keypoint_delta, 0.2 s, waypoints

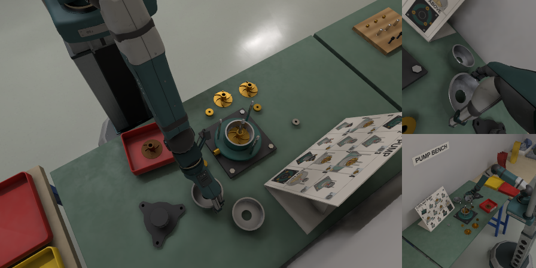R 24 787 196, -3 100 -1, 60 0 -80, 93, tips 15 -10 123, 22 98 124, 4 98 125. Base. Camera 837, 0 89 45, 100 0 0

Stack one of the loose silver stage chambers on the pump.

R505457509509500486494499513t502545502i499468500m500482498
